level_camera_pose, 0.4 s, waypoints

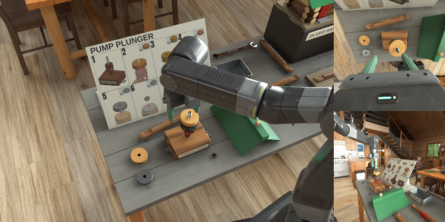R 54 747 554, 0 100 0, 91 0 41, 71. Base. Camera 952, 0 80 60, 100 -1 0
R513687388500600500591500541071 B500500500

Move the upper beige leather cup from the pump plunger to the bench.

R519698394500600500591500541071
